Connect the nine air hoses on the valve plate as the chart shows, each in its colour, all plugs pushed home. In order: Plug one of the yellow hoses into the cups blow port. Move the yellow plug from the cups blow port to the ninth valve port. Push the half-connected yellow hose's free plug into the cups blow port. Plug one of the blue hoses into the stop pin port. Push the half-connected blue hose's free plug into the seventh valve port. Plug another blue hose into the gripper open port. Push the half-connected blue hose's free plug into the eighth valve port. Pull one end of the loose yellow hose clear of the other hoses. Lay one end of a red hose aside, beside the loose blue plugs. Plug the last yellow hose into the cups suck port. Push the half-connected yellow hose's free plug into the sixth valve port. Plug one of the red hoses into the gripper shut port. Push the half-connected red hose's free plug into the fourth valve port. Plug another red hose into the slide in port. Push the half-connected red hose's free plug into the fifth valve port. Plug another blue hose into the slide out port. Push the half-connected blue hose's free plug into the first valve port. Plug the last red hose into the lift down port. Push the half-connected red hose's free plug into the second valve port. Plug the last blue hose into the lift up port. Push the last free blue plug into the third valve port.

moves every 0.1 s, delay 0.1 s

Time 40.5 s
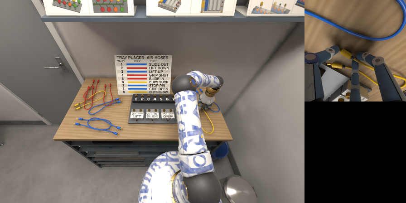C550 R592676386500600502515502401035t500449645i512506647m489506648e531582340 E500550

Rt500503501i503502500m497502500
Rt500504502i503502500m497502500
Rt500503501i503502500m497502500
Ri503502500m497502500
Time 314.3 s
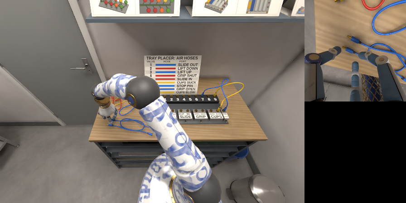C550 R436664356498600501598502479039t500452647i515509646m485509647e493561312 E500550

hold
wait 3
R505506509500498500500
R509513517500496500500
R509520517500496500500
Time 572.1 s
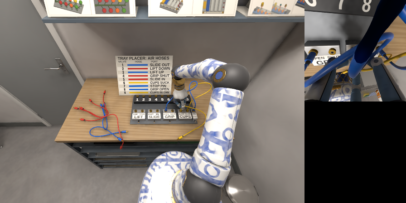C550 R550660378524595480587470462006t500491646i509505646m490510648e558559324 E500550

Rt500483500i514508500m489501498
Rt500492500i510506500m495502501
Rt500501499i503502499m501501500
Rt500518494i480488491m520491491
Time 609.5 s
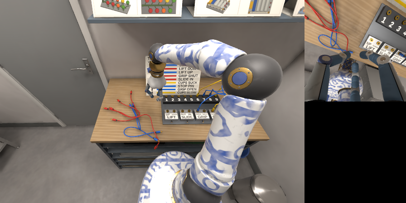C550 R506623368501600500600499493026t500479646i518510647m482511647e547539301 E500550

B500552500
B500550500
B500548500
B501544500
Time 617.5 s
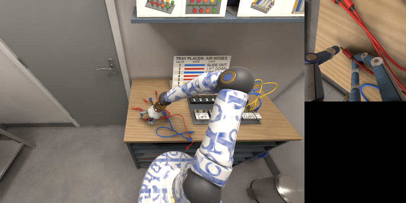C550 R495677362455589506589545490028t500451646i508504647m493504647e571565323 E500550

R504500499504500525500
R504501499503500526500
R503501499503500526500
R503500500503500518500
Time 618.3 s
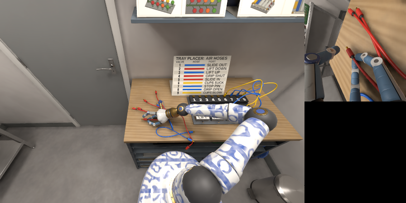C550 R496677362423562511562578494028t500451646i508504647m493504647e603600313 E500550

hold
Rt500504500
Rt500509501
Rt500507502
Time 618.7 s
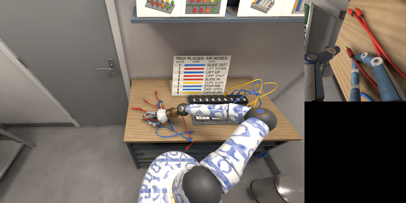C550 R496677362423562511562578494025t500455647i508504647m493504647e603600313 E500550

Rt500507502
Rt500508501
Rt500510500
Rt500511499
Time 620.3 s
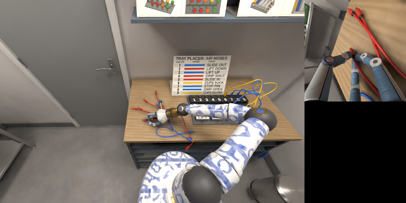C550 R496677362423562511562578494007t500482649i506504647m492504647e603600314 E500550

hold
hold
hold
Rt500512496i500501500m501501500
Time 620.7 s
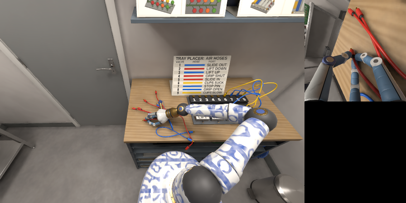C550 R496677362423562511562578494007t500482649i507503646m493503646e603600313 E500550

Rt500513495m501502500
Rt500514495i499501501m502502501
Rt500514494i498498500m502499500
Rt500513494i496495499m503495498
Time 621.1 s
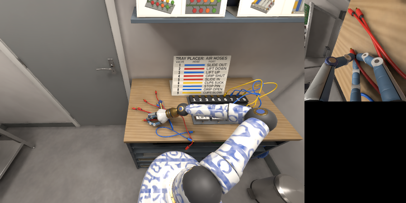C550 R496677362423562511562578494005t500492646i509507648m492508648e603600313 E500550

Rt500510495i495492496m504490496
hold
Rt500497501i498497498m502494498
Rt500494502i497497498m502492497
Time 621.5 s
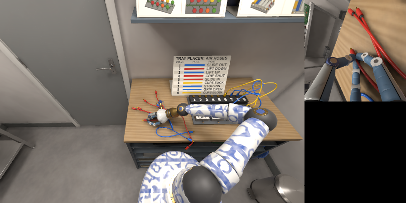C550 R496677362423562511562578494004t500492646i509505648m491507648e603600313 E500550

Rt500493502i496497497m502491496
Rt500494502i495498497m503491496
Rt500497501i494499497m506494496
Rt500502500i493500497m509498496
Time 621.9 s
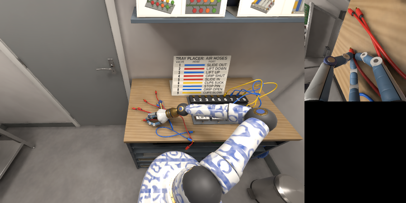C550 R496677362423562511562578494006t500485648i508503647m490500647e603600313 E500550

hold
R500497500499500499500
R501484499499499491500
R502470498498497483500
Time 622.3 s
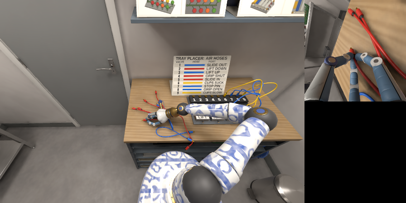C550 R496674362426566510566575494005t500487648i508504647m490501647e600594314 E500550

R503462499498496479500e461423501
R505460501498497478500e460432494
R508460502498498479500
R509460501498498481500
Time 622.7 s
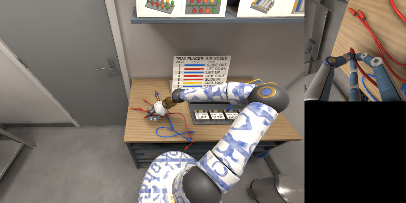C550 R499659362449586506585552495005t500487648i508504647m490501647e585565312 E500550

R510461500498498484500
R512463500498498486500e481473484
R515463500499498490500e490481483
R518463500499498493500e497485481
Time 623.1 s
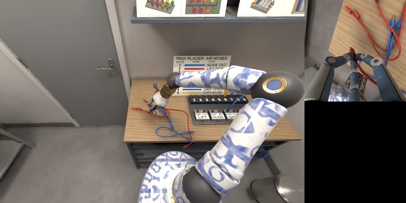C550 R504643362466594503594534497005t500487648i508504647m490501647e577552304 E500550

R520464498499498494500e500487480
R520465497499499495500e501489480
R520465498499499496500e501491481
R520465499499499497500e501493483
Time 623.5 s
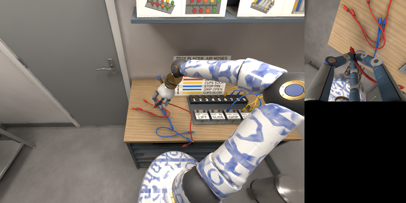C550 R513628361473596502596527498005t500487648i507505647m490501647e577546295 E500550

R520465499499499497500e501493484
R519465497499499498500e502494484
R519465496e503495484
R520466496e504497485
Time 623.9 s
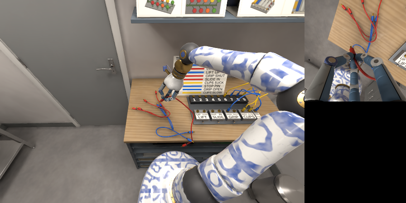C550 R521613359476597502597524499005t500487648i507505647m490502647e578544288 E500550

R520465497e503497487
R518466497e502498489
R516472497e502499492
R514481498e503500495
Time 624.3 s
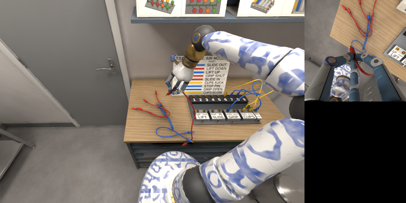C550 R528599358476597502597524499005t500487648i507505647m490502647e579542283 E500550

R509490499e502500498
hold
R500499500500500499500
hold
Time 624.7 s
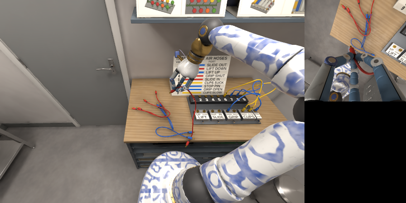C550 R530597358476597502597524499005t500487648i507505647m490502647e579542282 E500550

R500500500
R502499500
R510491501
R519481501500500501500
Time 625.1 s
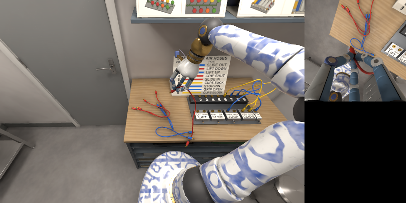C550 R532596358476597502597524499005t500487648i507505647m490502647e579542281 E500550

R523477501500500502500
R522477502e507505500
R521477503499500501500
R521478503499500502500
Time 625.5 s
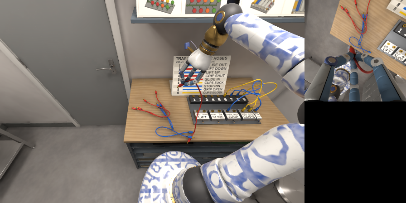C550 R541586359474596502596526499005t500487648i507505647m490502647e582544281 E500550

R520477503500500502500
R519476503500500502500
R518475504500500502500
R518476505500500502500
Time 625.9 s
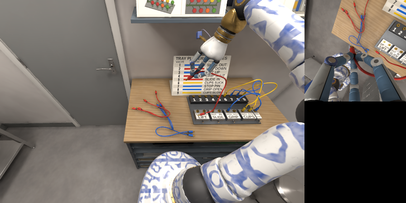C550 R549576360470595502595530499005t500487648i507505647m491502647e582545283 E500550

R515481504499500502500
R511487503
R505494502
hold
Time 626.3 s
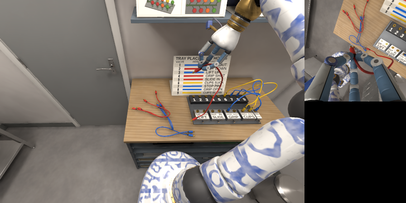C550 R554570361468595501595532499005t500487648i507505647m491502647e582545286 E500550

R500499500
hold
hold
hold
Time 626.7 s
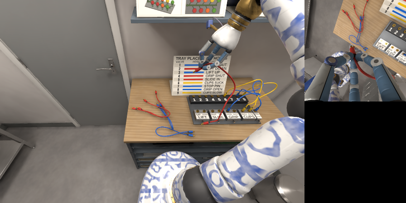C550 R554570361468595501595532499005t500487648i507505647m491502647e581545286 E500550

hold
R500500500
Re504502500
hold
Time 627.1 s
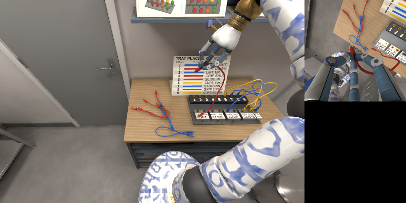C550 R554570361468595501595532499005t500487648i507505647m491502647e582546286 E500550

hold
hold
hold
hold
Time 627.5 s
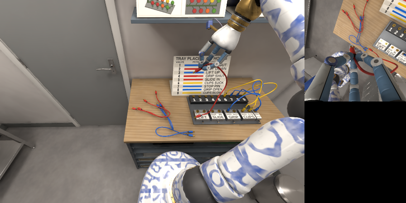C550 R554570361468595501595532499005t500487648i507505647m491502647e583546286 E500550

hold
hold
hold
hold
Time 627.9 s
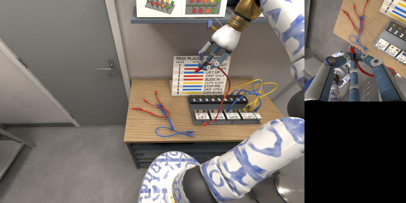C550 R554570361468595501595532499005t500487648i507505647m491502647e583546286 E500550

hold
hold
hold
hold
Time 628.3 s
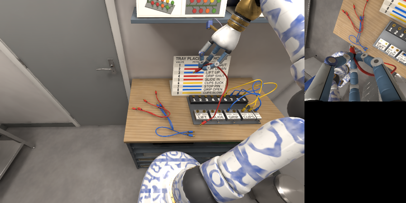C550 R554570361468595501595532499005t500487648i507505647m491502647e583546286 E500550

hold
hold
hold
hold
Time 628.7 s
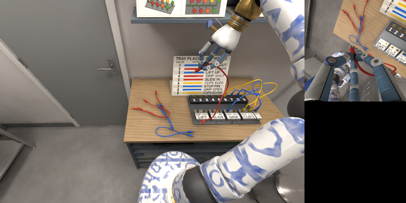C550 R554570361468595501595532499005t500487648i507505647m491502647e583546286 E500550

hold
hold
hold
hold
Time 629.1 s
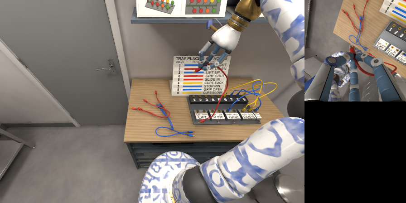C550 R554570361468595501595532499005t500487648i507505647m491502647e583546286 E500550

hold
hold
hold
hold
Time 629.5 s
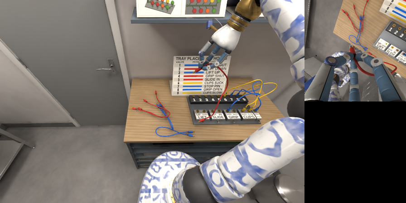C550 R554570361468595501595532499005t500487648i507505647m491502647e583546286 E500550

hold
hold
hold
hold
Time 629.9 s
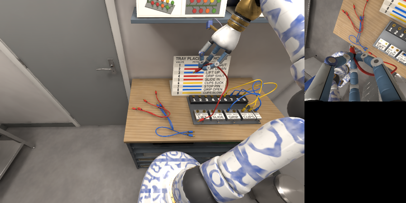C550 R554570361468595501595532499005t500487648i507505647m491502647e583546286 E500550

hold
hold
hold
hold
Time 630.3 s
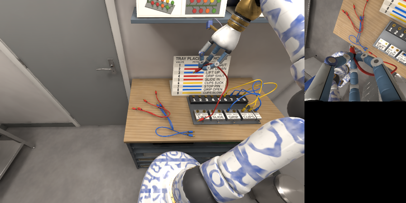C550 R554570361468595501595532499005t500487648i507505647m491502647e583546286 E500550

hold
hold
B500498500
B500493500
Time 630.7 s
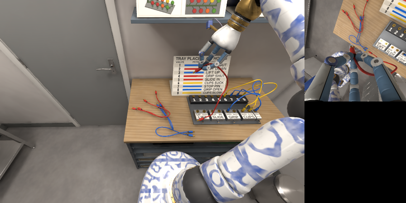C550 R554570361468595501595532499005t500487648i507505647m491502647e583546286 E500550

B500486500
B500479500
B500472500
B500465500
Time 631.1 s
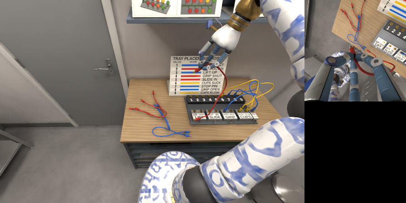C550 R554570361468595501595532499005t500487648i507505647m491502647e583546286 E500550

B500459500
B499454500
B499450500
B500447500
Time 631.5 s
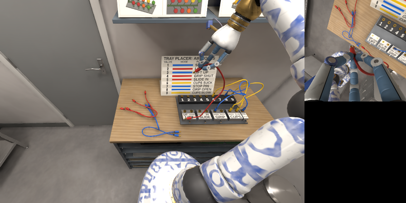C550 R554570361468595501595532499005t500487648i507505647m491502647e583546286 E500550

B500445500
B500445500
B499445500
B499446500
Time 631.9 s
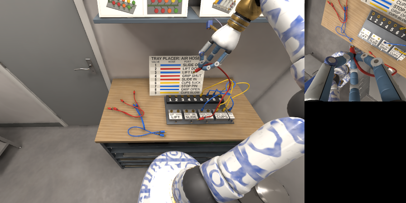C550 R554570361468595501595532499005t500487648i507505647m491502647e583546286 E500550

B500448500
B500452500
B500457500
B500463500
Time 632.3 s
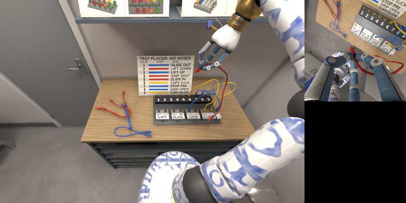C550 R554570361468595501595532499005t500487648i507505647m491502647e582546286 E500550

B500469500
B499475500
B500482500
B500490500
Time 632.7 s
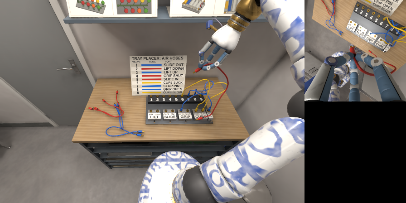C550 R554570361468595501595532499005t500487648i507505647m491502647e582546287 E500550

hold
hold
hold
hold
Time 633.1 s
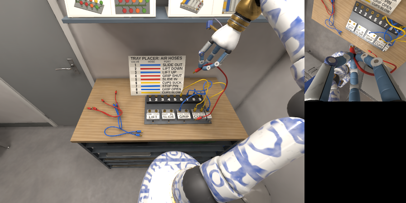C550 R554570361468595501595532499005t500487648i507505647m491502647e583546286 E500550

hold
hold
hold
hold
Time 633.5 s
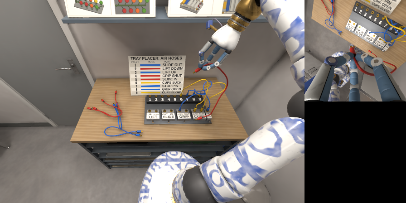C550 R554570361468595501595532499005t500487648i507505647m491502647e582546286 E500550

hold
hold
hold
R498516500500501499500
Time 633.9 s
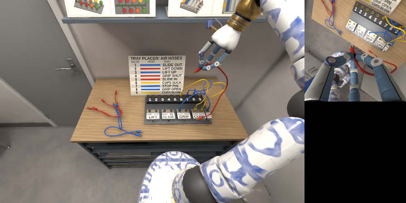C550 R554570361468595501595532499005t500487648i507505647m491502647e583546286 E500550

R496532500500502497500
R496538499500503496500e507501488
R497538499500503496500
R498540500500503496500
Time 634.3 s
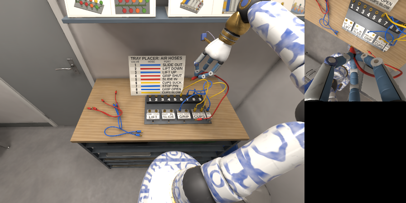C550 R553585361473596502596527495005t500487648i507505647m491502647e585546282 E500550

R498542499500504495500e503500493
R498541499500504493500e500499496
R500539500499504491500e495496500
R501538500499504488500e490493503
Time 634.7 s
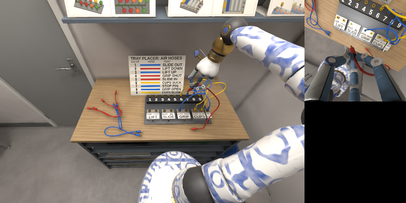C550 R552603361483598502598517489005t500487648i507505647m491502647e585546281 E500550

R501537501498505486500e486492507
R503537503498505485500e483493513
R504536506498505484500e482496519
R506536508496505483500e483500526
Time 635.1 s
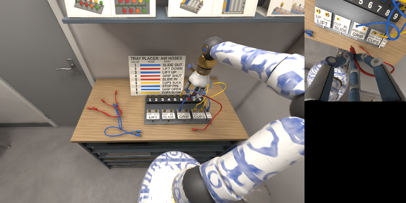C550 R554619362504600499598496482005t500487648i507505647m491501647e579544286 E500550

R507535509495506484500e486506534
R506534511492507485500e489513541
R506531512490507487500e491520545
R504524511491506490500e493520538
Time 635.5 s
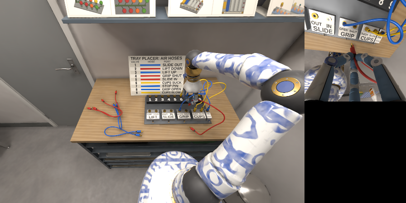C550 R558633366524596486593473475005t500487648i507505647m491501647e574549303 E500550

R503517508494504492500e494516527
R502508504497502495500
R500502501
hold
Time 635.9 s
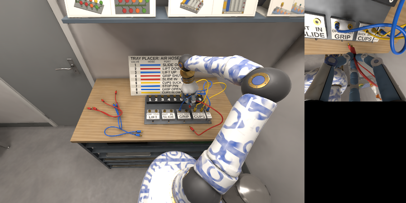C550 R559638368530593479590465473005t500487648i507505647m491501647e573554310 E500550

hold
hold
R502510508499501501500
R503519516499502502500
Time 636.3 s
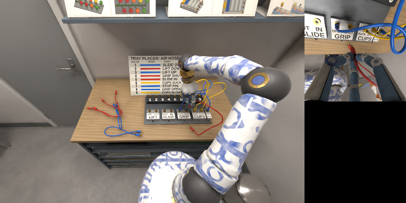C550 R559639369530593478590465473005t500487648i507505647m491501647e573555312 E500550

R503524522498503503500
R503521520498503502500
R503513512499502501500
hold
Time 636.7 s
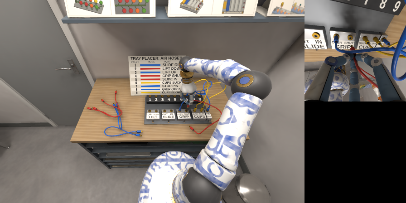C550 R560647376526593474590467471005t500487648i507505647m491501647e573563320 E500550

R500500500
hold
hold
hold
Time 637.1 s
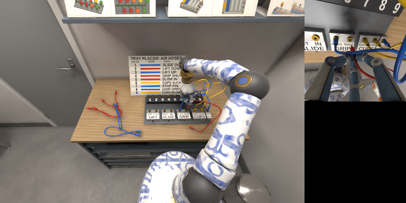C550 R560648377526593475590467470005t500487648i507505647m491501647e573563320 E500550

hold
R498508504e501508506
R496516508e500514511
R497513507
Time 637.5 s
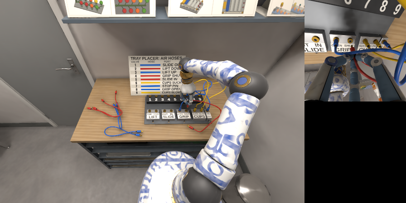C550 R559651378525593475590468470005t500487648i507505647m491501647e573566322 E500550

hold
R499501499
hold
hold
